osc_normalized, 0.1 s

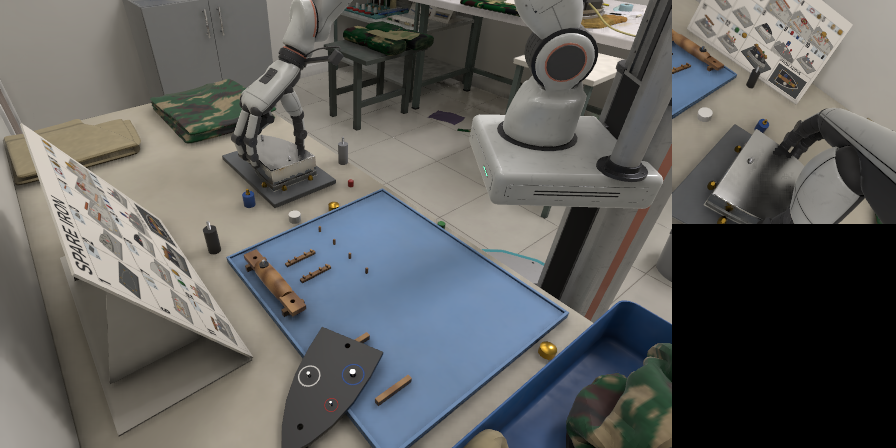R 656 56 66, -4 4 -100, 76 65 0, 101, tips 21 4 177, 34 128 178, 9 125 178, -15 61 79, -31 60 72. Base. Camera 439 945 551, 7 -79 -61, -100 -8 -2

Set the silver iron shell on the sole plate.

[-0.001, 0.000, -0.006, 0.000, 0.000, 0.000, -0.27, 0.000, 0.000, 0.000, 0.000, 0.000, 0.000, 0.000, 0.000, 0.000, 0.000, 0.000, 0.000, 0.000, 0.000, 0.000, 0.000, 0.000, 0.000]
